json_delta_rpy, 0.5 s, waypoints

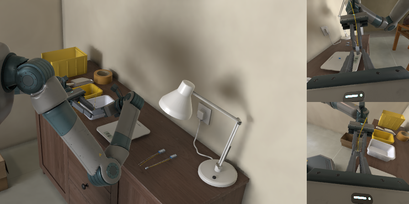R 452 -359 135, 42 72 -55, 87 -50 0, 12. L 467 -336 115, -49 -85 -21, -87 50 0, 30. Camera -1080 -758 1114, 86 8 -50, 14 -99 8

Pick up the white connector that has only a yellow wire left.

{"right": {"position": {"x": 1.6, "y": 1.9, "z": 0.0}, "rotation": {"roll": 0.5, "pitch": 0.1, "yaw": -0.1}, "grip": 0.00}, "left": {"position": {"x": -0.4, "y": 0.2, "z": -0.3}, "grip": 0.00}}
